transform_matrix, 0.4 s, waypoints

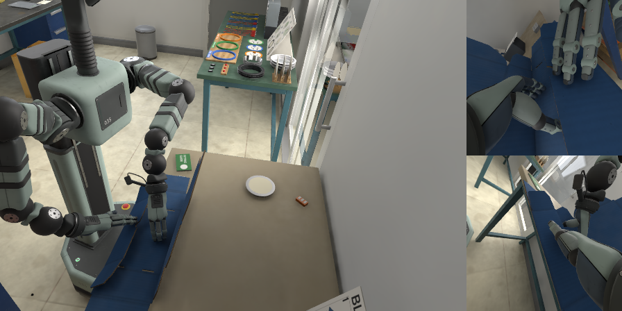R 317 -324 831, 11 13 -99, 55 82 17, 24, tips 47 87 63, 22 118 84, 4 130 84, -15 126 77. L 432 -240 834, 2 -1 -100, -56 83 -2, 72, tips 12 2 104, 18 -81 105, 3 -82 105, -10 -81 102. Base. Camera 810 -748 1628, -23 75 -62, 93 36 9
right matrix: -0.831 0.546 0.107 0.317 0.556 0.820 0.134 -0.324 -0.014 0.170 -0.985 0.831; gripper: 0.024; thumb: 0.047 0.087 0.063; index: 0.022 0.118 0.084; middle: 0.004 0.130 0.084; ring: -0.015 0.126 0.077
left matrix: -0.827 -0.561 0.021 0.432 -0.561 0.827 -0.005 -0.240 -0.014 -0.016 -1.000 0.834; gripper: 0.072; thumb: 0.012 0.002 0.104; index: 0.018 -0.081 0.105; middle: 0.003 -0.082 0.105; ring: -0.010 -0.081 0.102
base: 0.000 0.000 0.000

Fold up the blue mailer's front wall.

right matrix: -0.826 0.558 0.079 0.319 0.563 0.819 0.113 -0.326 -0.002 0.137 -0.991 0.826; gripper: 0.023; index: 0.022 0.120 0.082; middle: 0.001 0.127 0.088; ring: -0.018 0.117 0.086
left matrix: -0.830 -0.557 0.002 0.430 -0.557 0.830 0.011 -0.239 -0.008 0.008 -1.000 0.824; gripper: 0.073; thumb: 0.015 0.003 0.104; index: 0.018 -0.080 0.105; middle: 0.004 -0.083 0.106
